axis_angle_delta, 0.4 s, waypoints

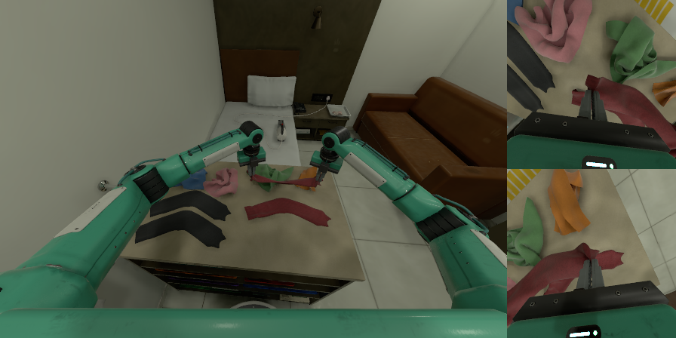R 630 -287 965, 0 0 -100, -48 -88 0, 3. L 663 9 966, 1 0 -100, 31 -95 0, 4. Base. Head 0 45. Camera 138 -1 1517, 70 0 -71, 0 -100 0

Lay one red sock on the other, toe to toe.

right position: -7.1 -0.9 -8.1; rotation: -0.35 0.51 0.79 0.1; gripper: 0.0
left position: -7.1 -0.9 -8.1; rotation: 0.15 0.98 0.09 0.4; gripper: 0.0
